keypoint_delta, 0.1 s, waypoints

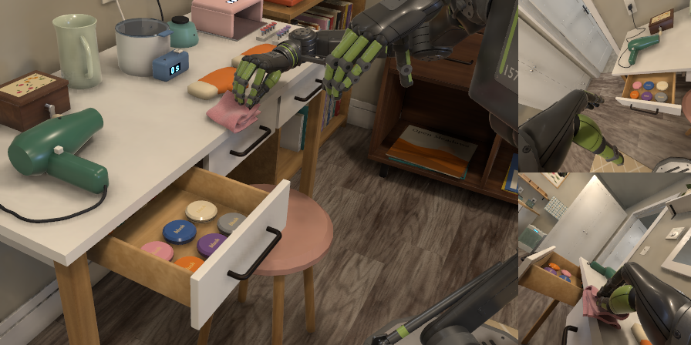R 6 550 1113, -44 73 -53, -46 -68 -56, 0, tips 14 36 126, 21 48 125, 3 52 126, -13 47 122, -28 49 110. L 170 321 728, 0 100 0, 96 0 28, 96, tips 15 12 123, 21 -106 124, 4 -106 125, -13 -107 122, -28 -104 102. Camera 706, 3 55 83, 100 -5 0

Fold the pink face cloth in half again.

R500500500501503502497497497t502516495i500497498m501494498r500500500l500501500 L500500500500499501500499501
